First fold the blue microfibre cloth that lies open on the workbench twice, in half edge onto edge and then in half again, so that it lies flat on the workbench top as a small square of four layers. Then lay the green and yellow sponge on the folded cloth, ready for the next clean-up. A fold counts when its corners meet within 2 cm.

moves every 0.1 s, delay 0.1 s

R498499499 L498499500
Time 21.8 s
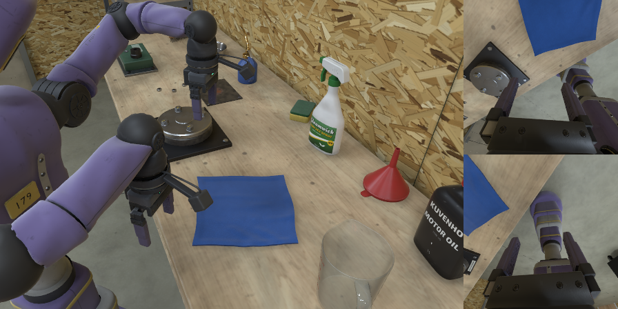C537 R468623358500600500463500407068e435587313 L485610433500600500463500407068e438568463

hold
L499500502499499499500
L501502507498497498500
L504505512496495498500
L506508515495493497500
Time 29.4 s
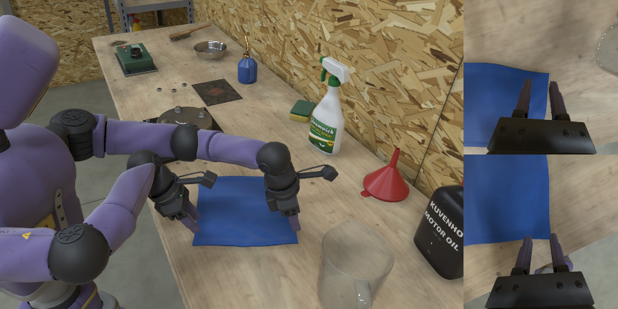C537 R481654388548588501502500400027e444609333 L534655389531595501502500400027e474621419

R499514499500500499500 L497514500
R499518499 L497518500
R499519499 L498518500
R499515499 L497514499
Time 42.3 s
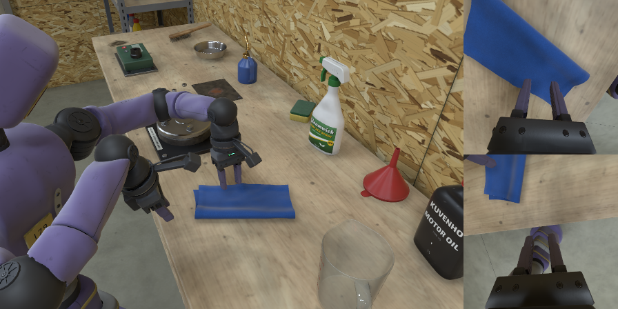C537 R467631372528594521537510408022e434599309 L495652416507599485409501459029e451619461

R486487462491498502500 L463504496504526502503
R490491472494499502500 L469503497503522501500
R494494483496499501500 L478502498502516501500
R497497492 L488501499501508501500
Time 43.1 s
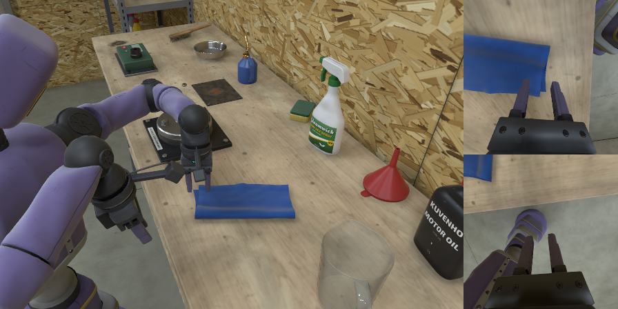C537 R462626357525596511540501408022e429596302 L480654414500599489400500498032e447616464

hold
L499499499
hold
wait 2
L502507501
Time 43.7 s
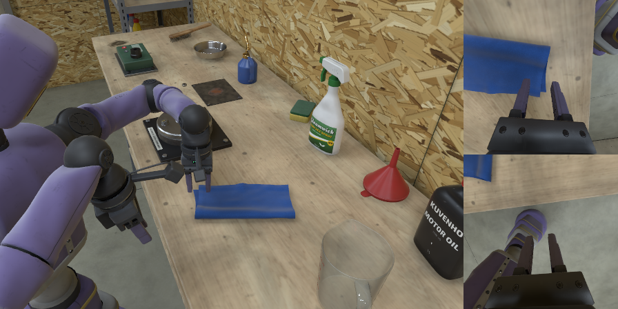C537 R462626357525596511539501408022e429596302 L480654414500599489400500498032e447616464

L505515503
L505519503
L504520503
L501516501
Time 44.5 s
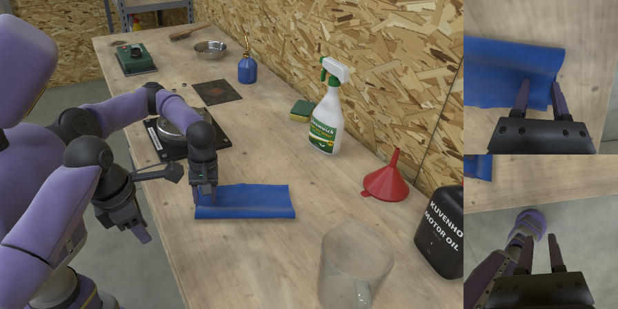C537 R462626357525596511539501408022e429596302 L483665416500599489400500498032e447618464

L499500500
L499501500
L499501499500500500490
L500500499500500500490
L501500500500500500490
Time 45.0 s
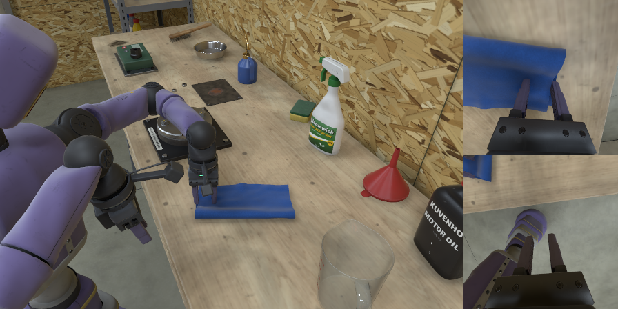C537 R462626357525596511540501408022e429596302 L483665416500599489400500498023e447619464

L502501500
L502501500501500500491
L502501500501500500491
L502501500500500500497
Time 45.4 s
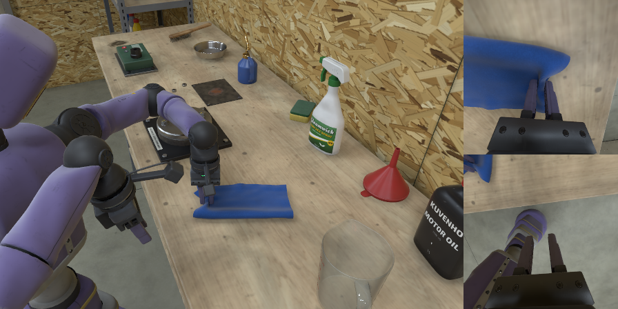C537 R462626357525596511539501408022e429596302 L484665416500600490400500498010e448620463

L502500500
L502501499
L502501499
L501501499
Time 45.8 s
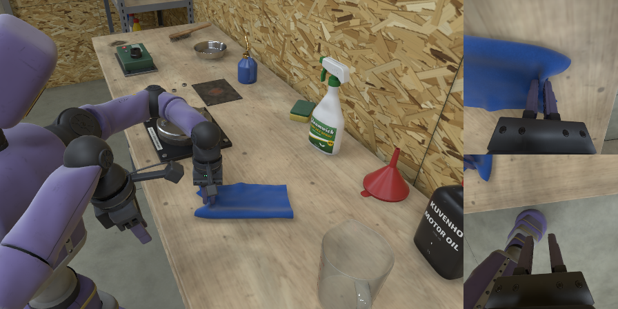C537 R462626357525596511540501408022e429596302 L486665416500599490400500498008e449620463

hold
hold
L502492500500500499500
L506484500499500498500
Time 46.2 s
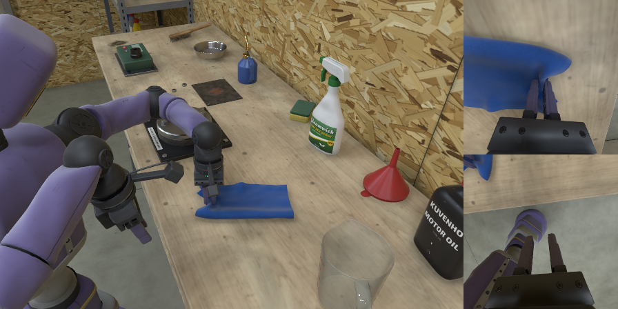C537 R462626357525596511539501408022e429596302 L487664416500599490400500498008e449620463

L511478500499500497500
L516475500500500497500
L524475500500500497500
L530478500499500497500
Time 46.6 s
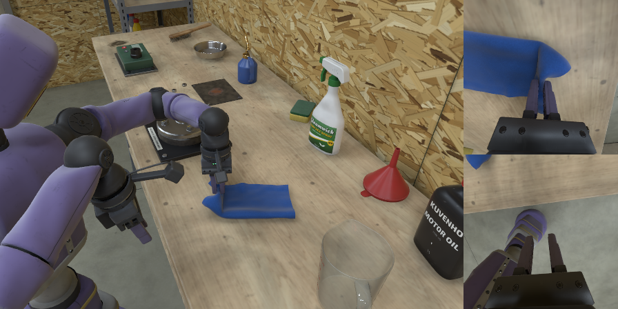C537 R462626357525596511540501408022e429596302 L495654416504599489400504498008e453621459

L535485500499500496500
L538492500500500496500
L536500501500500496500
L531506501500500496500
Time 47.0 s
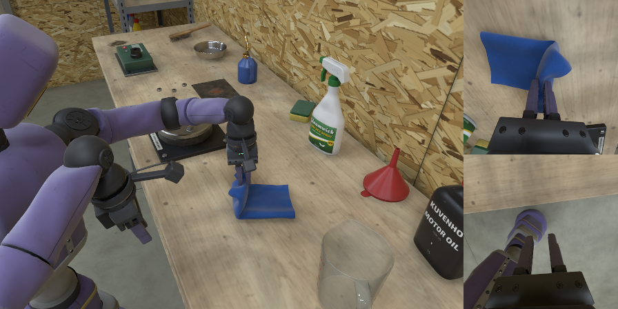C537 R462626357525596511539501408022e429596302 L511651416508599487400508498008e462623450

L518505500
hold
L499500500500499498500
hold
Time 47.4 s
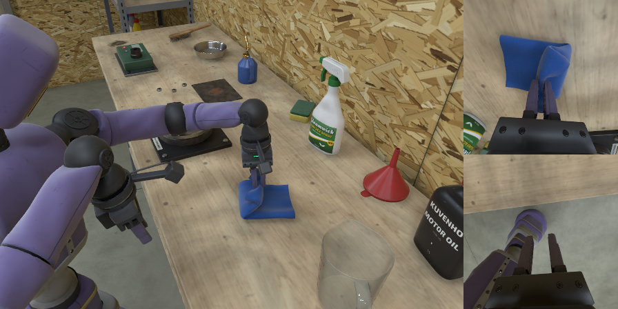C537 R462626357525596511540501408022e429596302 L516652416510599487401510498008e463623447

hold
hold
L507506499500501499500
L514514499500501498500
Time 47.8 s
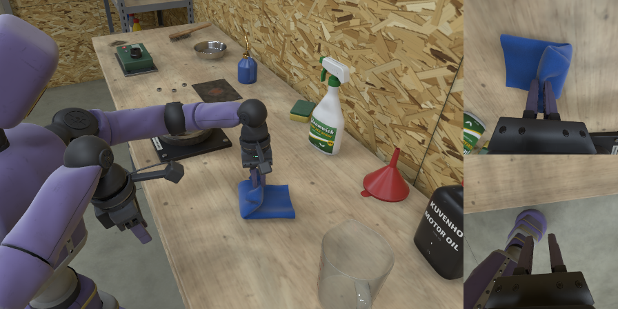C537 R462626357525596511540501408022e429596302 L518653417511599487401511498008e464623446

L512517499499500497500
L507515500499500497520
L502508500
hold
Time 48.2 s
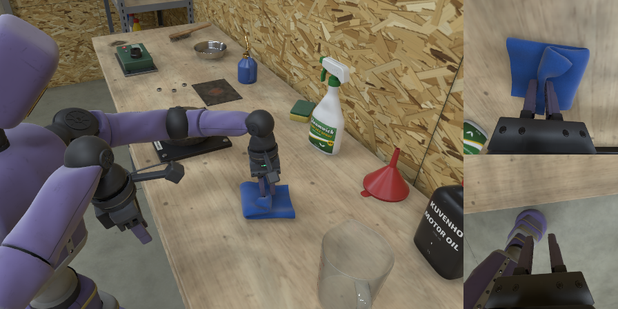C537 R462626357525596511540501408022e429596302 L522660417514598486401514498027e464625445

hold
hold
hold
L498497500
L498490500
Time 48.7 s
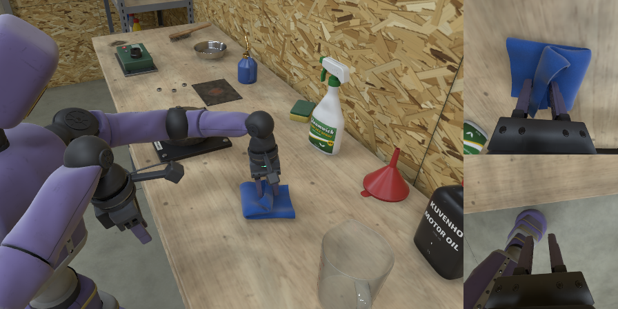C537 R462626357525596511539501408022e429596302 L522659417514598486401514498028e464625445

L498482499
L498474499
L498469499
L498474499
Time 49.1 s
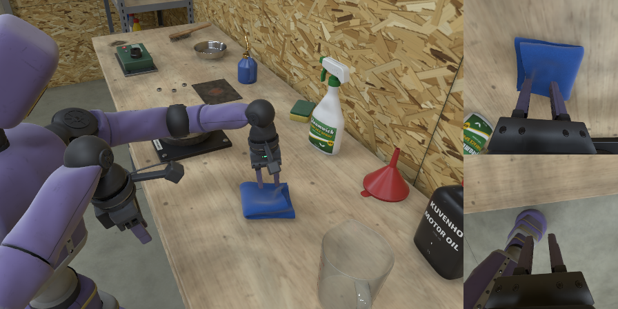C537 R462626357525596511540501408022e429596302 L522649416514598486401514498028e466621444

L498483500
L498492500
hold
hold
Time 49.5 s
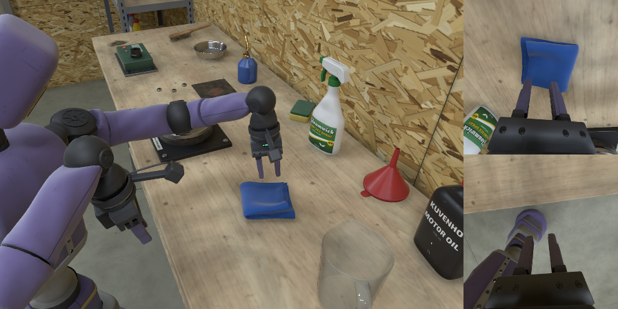C537 R462626357525596511540501408022e429596302 L522645417514598486401514498028e467620443

L500493491500504496500
L502486483499508493505
L505479474498512489500
L507475468497515486509
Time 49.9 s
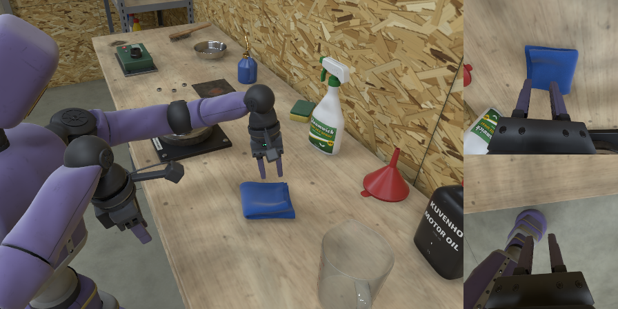C537 R462626357525596511539501408022e429596302 L524639410522596483403524509032e468619441

L508476464497516485500
L510480462497516485503
L511485460497516485500
L512489459497516485504
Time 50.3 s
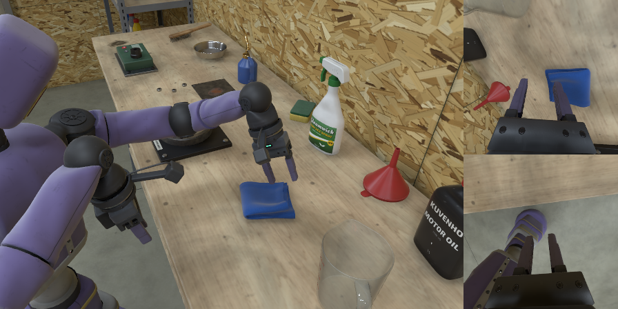C537 R462626357525596511540501408022e429596302 L529631393537588471416545530040e471617434

L512494458497516485500
L513497458496516485503
L513498459496516485500
L511498462497515486500
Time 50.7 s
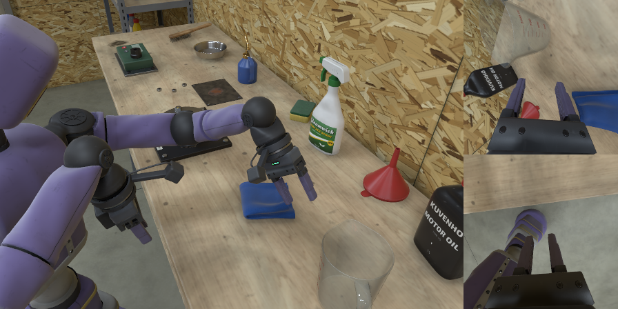C537 R462626357525596511539501408022e429596302 L535629375546577457437563546047e473618426

L507499472498511489500
L504499482499507493500
L501499492499503496500
hold
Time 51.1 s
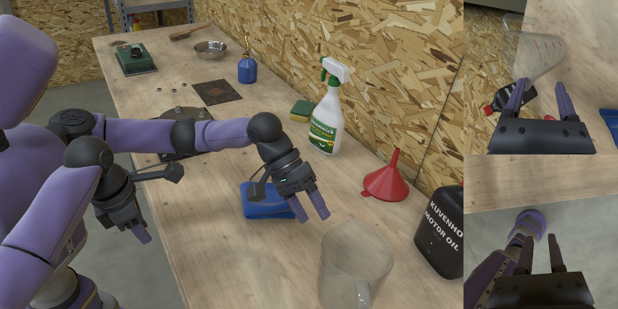C537 R462626357525596511539501408022e429596302 L538629366549571450451570551047e474619421

L498500500
hold
L498500499
L501503497
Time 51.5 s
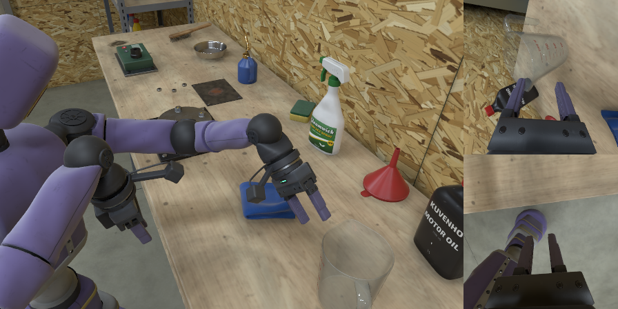C537 R462626357525596511540501408022e429596302 L538629366550571450451571551047e474619421

L504508494
L505510492
L505510491500500500500
L505510492
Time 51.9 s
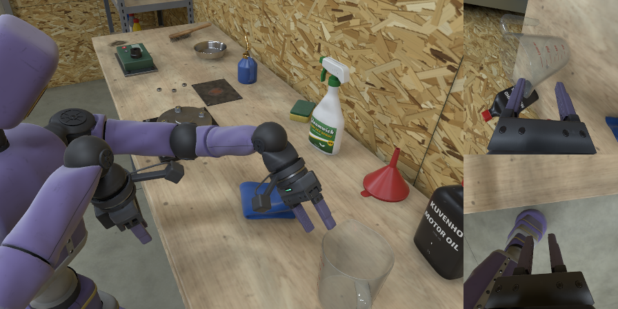C537 R462626357525596511539501408022e429596302 L541633363549571450451571551047e474620417

L505510492
L504509493500500500500
L503506495
L500503497
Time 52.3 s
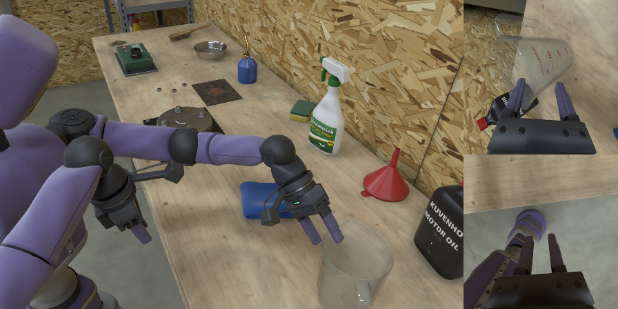C537 R462626357525596511539501408022e429596302 L545638360549571449450570551047e474619412

hold
hold
hold
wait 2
L496498501
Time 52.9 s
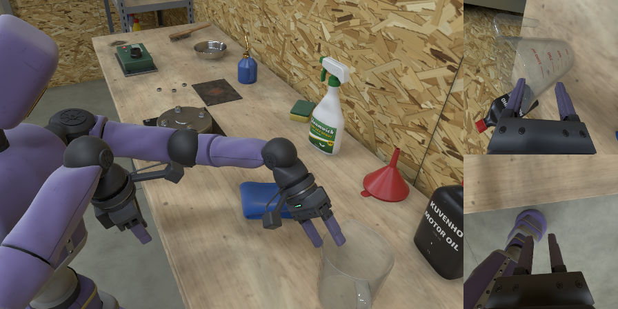C537 R462626357525596511540501408022e429596302 L545638360549571449451570551047e474619411

hold
hold
hold
L497499500500500500481
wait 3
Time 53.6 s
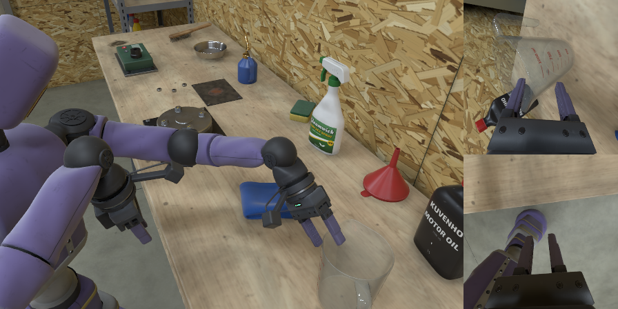C537 R462626357525596511540501408022e429596302 L545638360549571450450570551039e474619411

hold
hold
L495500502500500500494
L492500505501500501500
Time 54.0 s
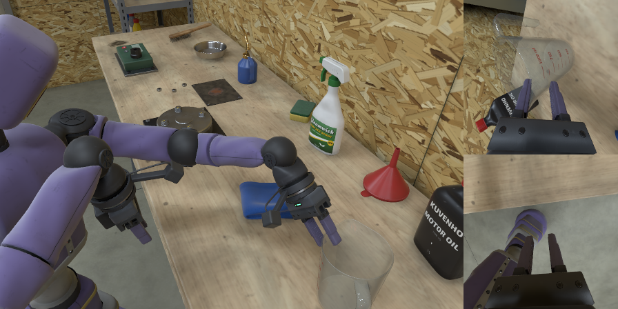C537 R462626357525596511540501408022e429596302 L544637360549571449450570551024e474619412

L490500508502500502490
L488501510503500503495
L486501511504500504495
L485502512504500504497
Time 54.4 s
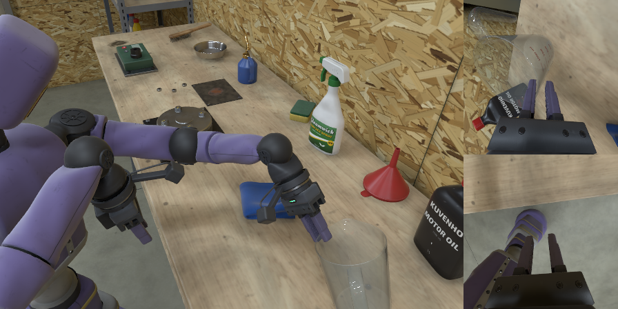C537 R462626357525596511540501408022e429596302 L541638364547574452448567553014e474621417

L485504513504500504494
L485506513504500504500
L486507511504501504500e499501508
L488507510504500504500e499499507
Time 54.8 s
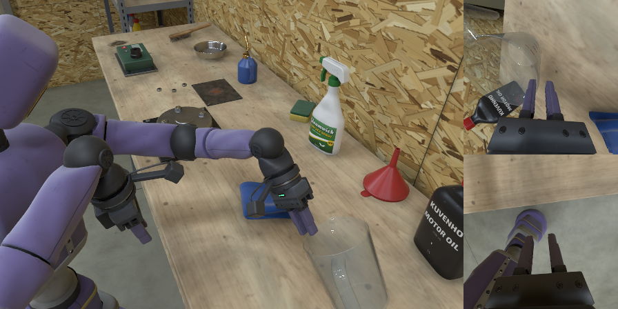C537 R462626357525596511540501408022e429596302 L535640369542580457444560557014e473622422

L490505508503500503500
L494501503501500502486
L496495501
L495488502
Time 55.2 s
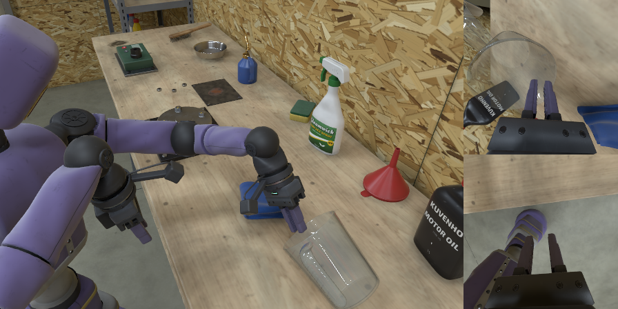C537 R462626357525596511540501408022e429596302 L533642372539583459442556559000e473622424

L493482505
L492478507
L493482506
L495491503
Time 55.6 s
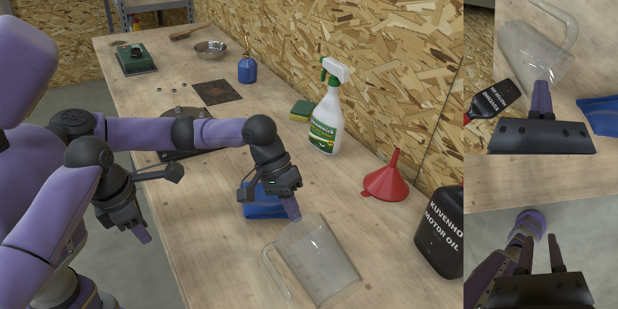C537 R462626357525596511539501408022e429596302 L531634375539583459442556559000e473619427

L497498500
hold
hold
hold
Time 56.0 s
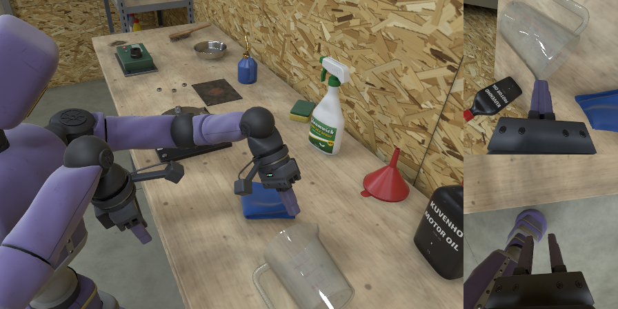C537 R462626357525596511539501408022e429596302 L530633375539583459442556559000e473619427

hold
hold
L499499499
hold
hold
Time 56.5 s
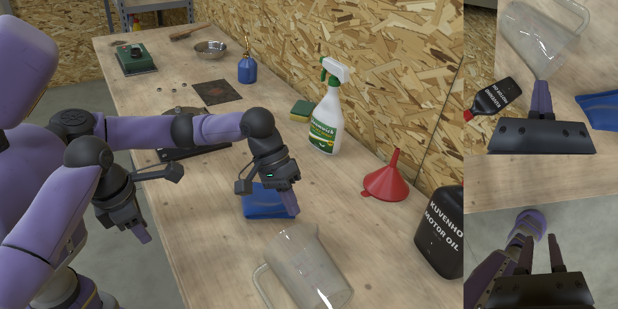C537 R462626357525596511540501408022e429596302 L530633375539583459442556559000e473619426

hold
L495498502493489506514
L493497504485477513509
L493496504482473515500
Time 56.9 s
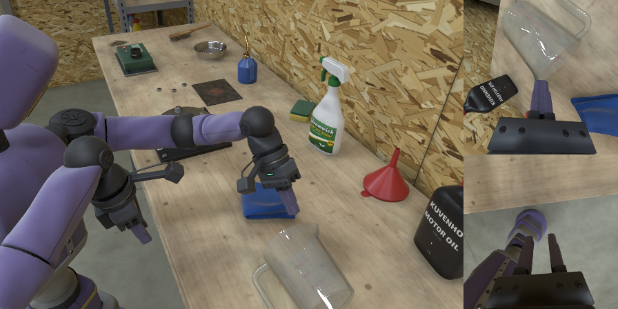C537 R462626357525596511540501408022e429596302 L529633376538582457428555542002e472620428

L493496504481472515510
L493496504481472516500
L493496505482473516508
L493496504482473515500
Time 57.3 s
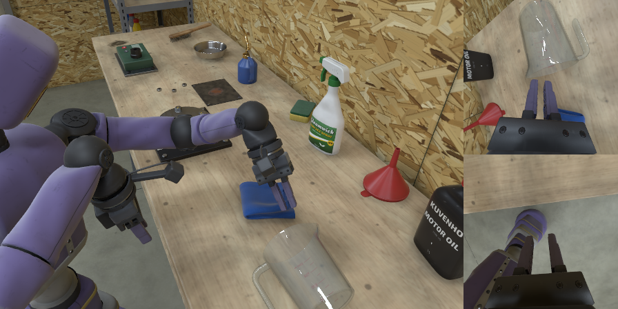C537 R462626357525596511540501408022e429596302 L527631378539578450409540492016e471623432

L493497504481473515504
L493498505481473516500
L494499504481474517503
L495502501479479519500
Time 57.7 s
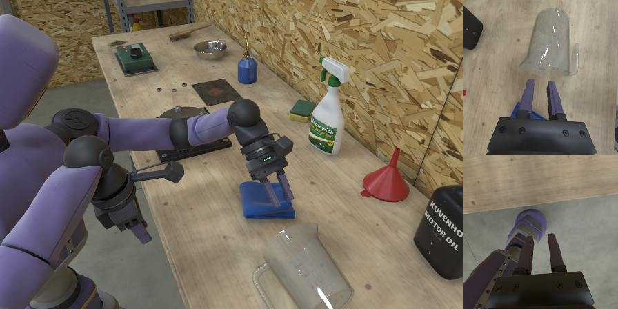C537 R462626357525596511540501408022e429596302 L525631380542572445415509448023e469627436

L495504498476484521504
L497505496475487522500
L498504495474488522503
L498504495474488522500
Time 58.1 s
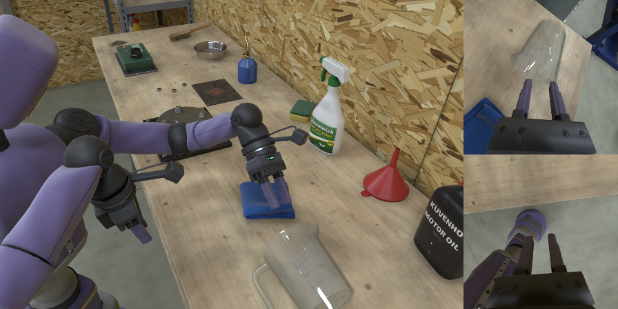C537 R462626357525596511540501408022e429596302 L524633379533561428434461436030e466633436

L499503495474488521503e494514500
L500503495474488521500
L500503496474487522504
L500503496474487522500
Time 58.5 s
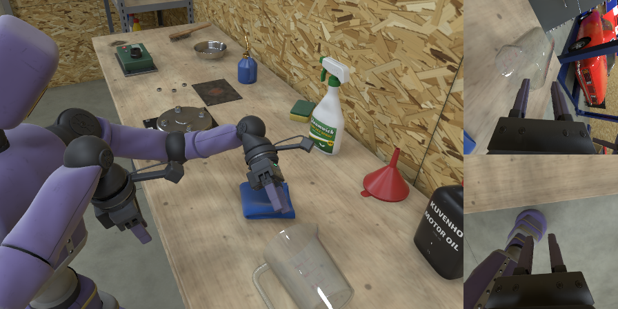C537 R462626357525596511540501408022e429596302 L525635377531540414466420451037e463640437

L500502496474488521503
L501503496474488521500
L501503497475488520500
L500501498485493512500
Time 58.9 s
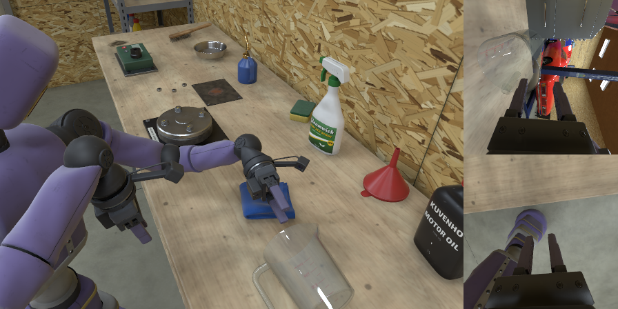C537 R462626357525596511539501408022e429596302 L526636376539516409502401484040e457649435

hold
L498499499500499500500
hold
hold
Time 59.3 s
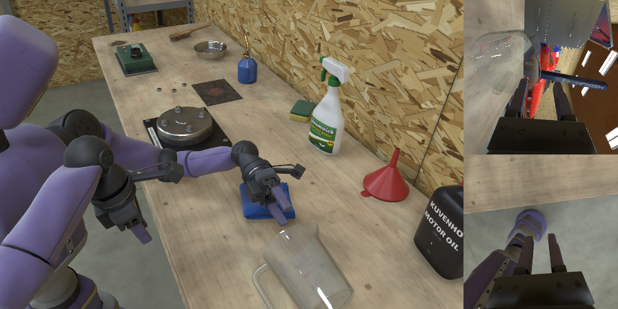C537 R462626357525596511540501408022e429596302 L526636376541514410506401488040e457650435

L502500492
L505502485
L506502481
L506502481499500500500
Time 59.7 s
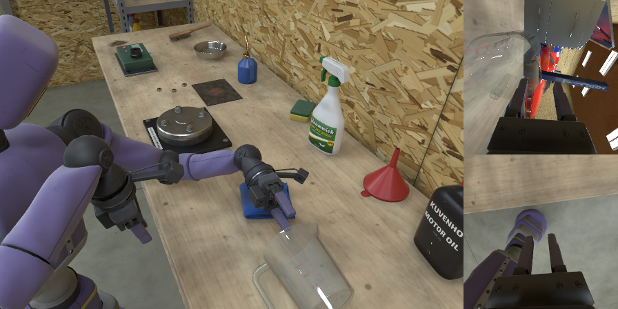C537 R462626357525596511539501408022e429596302 L529637370540514410506401487040e459650430

L506501484
L504501487
L501500493
hold
